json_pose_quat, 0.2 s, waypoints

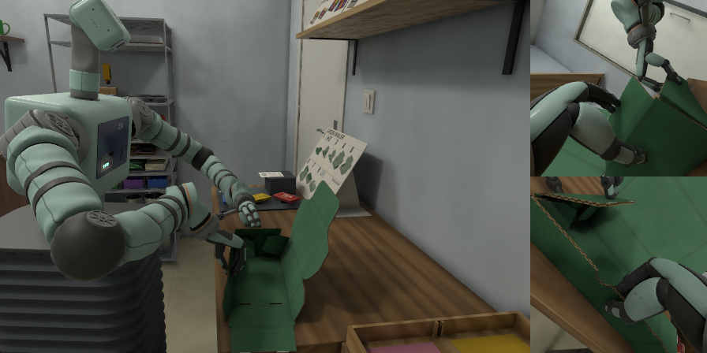R 416 -151 845, 2 1 -100, 99 14 3, 0, tips 13 31 104, 17 41 104, 6 41 104. L 463 -13 880, 36 -70 -61, -5 64 -77, 67, tips 13 0 104, 17 -80 105, 4 -79 105. Camera 490 -896 1276, 0 96 -27, 100 1 2
{"right": {"position": [0.416, -0.151, 0.845], "rotation": [0.007, 0.655, 0.756, 0.010], "gripper": 0.000, "thumb": [0.013, 0.031, 0.104], "index": [0.017, 0.041, 0.104], "middle": [0.006, 0.041, 0.104]}, "left": {"position": [0.463, -0.013, 0.880], "rotation": [0.157, -0.099, 0.892, -0.412], "gripper": 0.067, "thumb": [0.013, 0.000, 0.104], "index": [0.017, -0.080, 0.105], "middle": [0.004, -0.079, 0.105]}}

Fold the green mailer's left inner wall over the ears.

{"right": {"position": [0.415, -0.150, 0.840], "rotation": [0.005, 0.654, 0.756, 0.009], "thumb": [0.016, 0.057, 0.091], "index": [0.016, 0.025, 0.096], "middle": [0.004, 0.033, 0.099]}, "left": {"position": [0.464, -0.015, 0.878], "rotation": [0.157, -0.094, 0.901, -0.393], "gripper": 0.059, "thumb": [0.013, -0.008, 0.105], "index": [0.018, -0.075, 0.106], "middle": [0.004, -0.076, 0.105]}}
